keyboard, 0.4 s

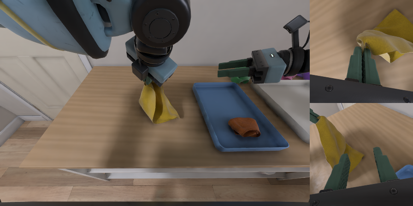R 221 182 306, -83 38 40, 43 0 90, 40. L -24 197 273, -15 87 47, 73 42 -55, 2. Base. Head 0 49. Camera 1145, 0 75 66, 100 0 0

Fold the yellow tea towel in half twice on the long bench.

L> a23 r40 w20 i7 e12 j5 x1
